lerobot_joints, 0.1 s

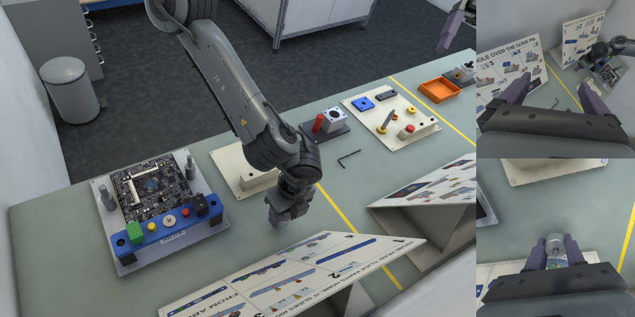R joints 15 15 -21 52 -35 -56 58, 438 -258 897, 1 0 -100, 17 98 0, 37. L joints 19 35 -23 104 -66 -18 -126, 495 108 1239, 32 -68 -66, -84 -53 15, 94. Torso joints 772. Base. Camera 618 -595 1563, -45 43 -79, 62 78 7
{"right_j1.pos": 15.1, "right_j2.pos": 15.0, "right_j3.pos": -20.8, "right_j4.pos": 52.0, "right_j5.pos": -35.0, "right_j6.pos": -56.0, "right_j7.pos": 57.6, "right_grip.pos": 39, "left_j1.pos": 19.1, "left_j2.pos": 35.0, "left_j3.pos": -22.9, "left_j4.pos": 104.4, "left_j5.pos": -65.7, "left_j6.pos": -18.3, "left_j7.pos": -125.7, "left_grip.pos": 100, "t1.pos": 772.2, "forward.pos": 0.0, "left.pos": 0.0, "turn_left.pos": 0.0}

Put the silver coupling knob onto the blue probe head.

{"right_j1.pos": 13.3, "right_j2.pos": 16.9, "right_j3.pos": -19.3, "right_j4.pos": 58.3, "right_j5.pos": -41.0, "right_j6.pos": -59.0, "right_j7.pos": 57.2, "right_grip.pos": 33, "left_j1.pos": 19.1, "left_j2.pos": 34.9, "left_j3.pos": -23.0, "left_j4.pos": 104.4, "left_j5.pos": -65.7, "left_j6.pos": -18.3, "left_j7.pos": -125.7, "left_grip.pos": 100, "t1.pos": 772.3, "forward.pos": -0.1, "left.pos": 0.0, "turn_left.pos": 0.0}
